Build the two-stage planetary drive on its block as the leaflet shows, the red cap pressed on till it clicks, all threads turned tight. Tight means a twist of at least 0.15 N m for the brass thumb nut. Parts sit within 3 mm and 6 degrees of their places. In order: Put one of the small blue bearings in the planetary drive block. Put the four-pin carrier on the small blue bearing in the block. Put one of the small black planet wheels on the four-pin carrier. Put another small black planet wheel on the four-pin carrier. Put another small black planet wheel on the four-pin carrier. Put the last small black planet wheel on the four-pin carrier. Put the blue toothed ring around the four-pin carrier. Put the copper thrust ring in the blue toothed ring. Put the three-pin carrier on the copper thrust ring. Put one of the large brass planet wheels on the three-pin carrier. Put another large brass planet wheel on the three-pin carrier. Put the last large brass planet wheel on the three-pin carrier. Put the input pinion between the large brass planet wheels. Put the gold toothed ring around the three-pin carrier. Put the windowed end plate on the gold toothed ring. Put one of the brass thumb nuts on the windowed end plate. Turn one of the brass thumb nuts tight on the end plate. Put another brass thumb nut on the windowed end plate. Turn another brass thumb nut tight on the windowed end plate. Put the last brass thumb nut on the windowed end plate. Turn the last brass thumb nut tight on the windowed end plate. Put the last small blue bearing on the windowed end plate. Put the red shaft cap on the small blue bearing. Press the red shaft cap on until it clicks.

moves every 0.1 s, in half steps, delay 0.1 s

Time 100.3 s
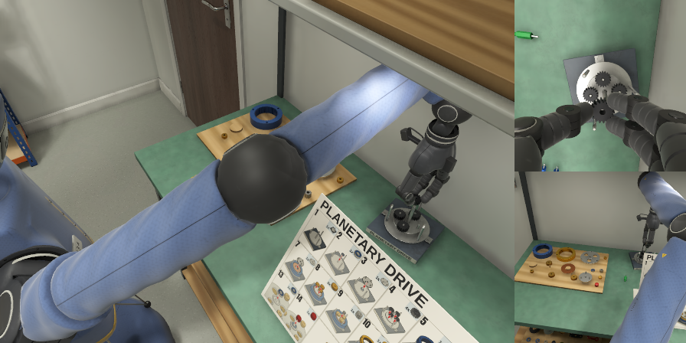C545 R595675399500600501587500549014t500480676i515517678m485517677e500594340

R520516483498508499500
R506512494
hold
hold
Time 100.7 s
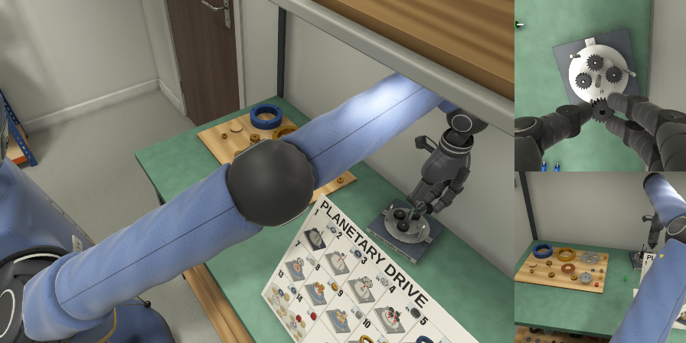C545 R598678397500600500589500545014t500480676i515517678m485517677e501596341

hold
R496498501
R496500501
R496510501500504500500
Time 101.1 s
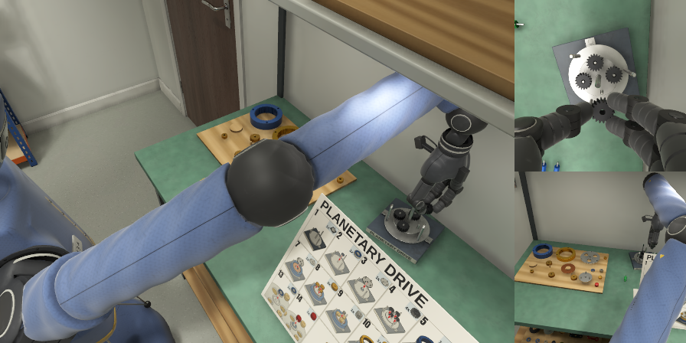C545 R598678397500600500589500546014t500480676i515517678m485517677e501596340

R495524503500506500500
R495540503
R498548501501502498500i500489496
R498546499
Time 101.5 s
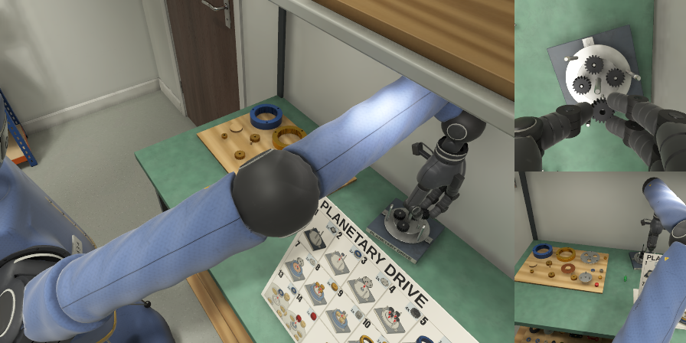C545 R598686397500600500590500543014t500480676i515517678m485517677e504600336

R496538501e516520490
R496520501
hold
hold
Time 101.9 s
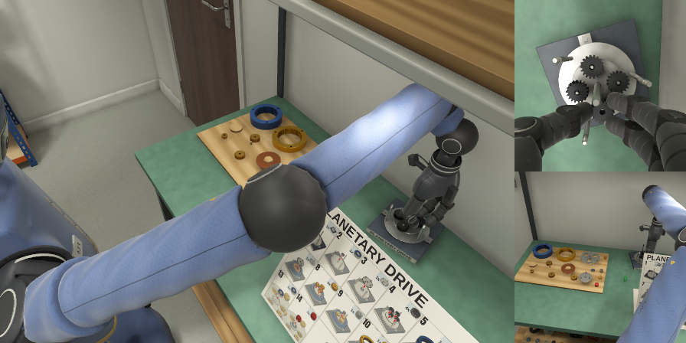C545 R598692397500600500590500543014t500480676i515517678m485517677e505601333

hold
R498504501
R499508502
R500510500
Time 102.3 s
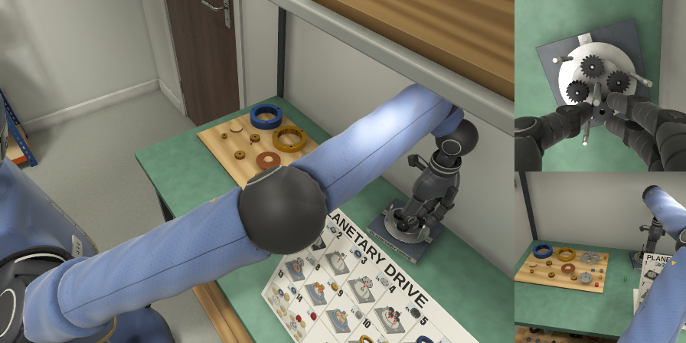C545 R598693397500600500590500543014t500480676i515517678m485517677e506602333

R498506499
R496502501
hold
hold
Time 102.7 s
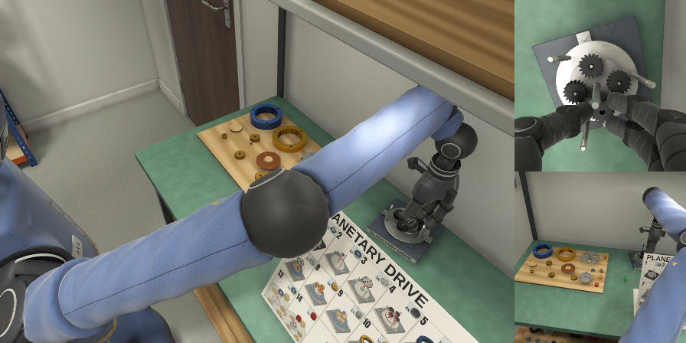C545 R598694397500600500590500543014t500480676i515517678m485517677e506603332

hold
Rt500505498i500495498m500495498
Rt500501500i500499500m500499500
R498490501t500499500i500501500m500501500
R498474501
R498454501
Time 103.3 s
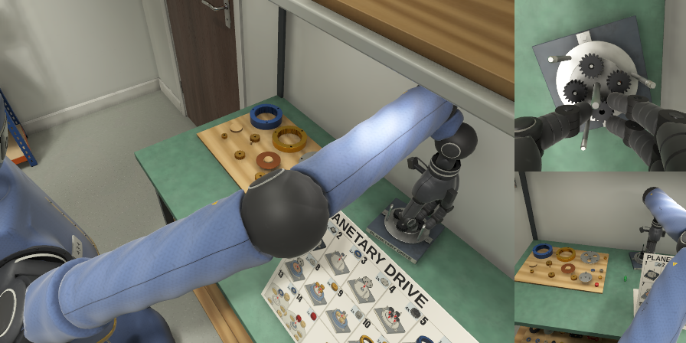C545 R598693397500600500590500543017t500478676i515518678m485518678e506602333

R496436501
R496436499i500501500m500501500
R498446499i500502500e490486539
R498464501m500502500
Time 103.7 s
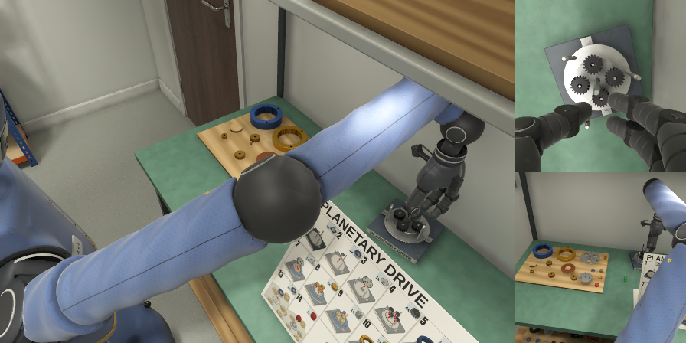C545 R598682397500600500590499543017t500479676i515518678m485519678e503598338

Rt500500501
Ri500501500
Rt500499500
Rt500499500
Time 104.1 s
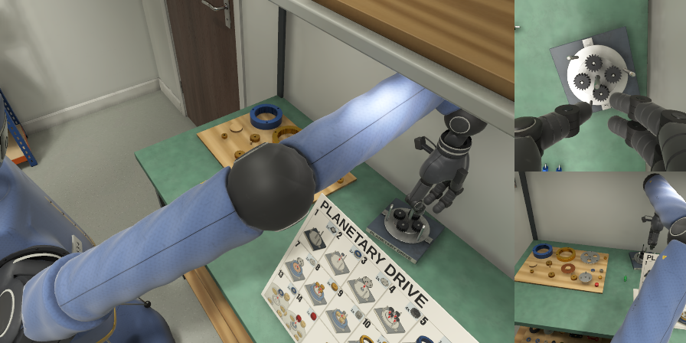C545 R598679397500600500590500543019t500479677i515520678m485520678e502597339

hold
hold
R496496501
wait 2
R496496501
hold
R495496503t500495500i500505500m500505500
R486498512500498500500t500487500i500513500m500513500
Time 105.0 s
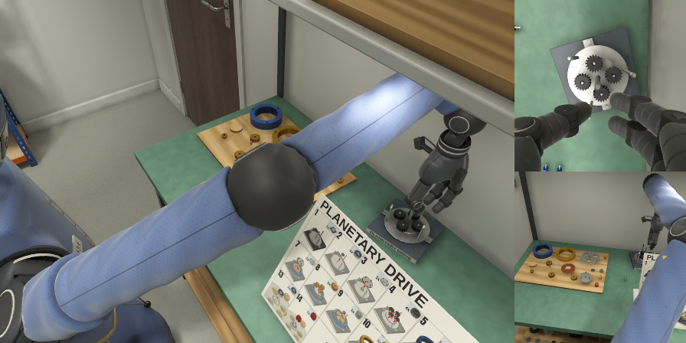C545 R598679397500600500590500543020t500478676i515520678m485520678e502596339

R472500525500494500500t500479500i500521500m500521500e493492508
R457500539500492500500t500475500i500526500m500526500e485482508
R448500549500490500500t500473500i500528500m500528500e488484505
R444500552500490500500t500473500i500528500m500528500e494492500
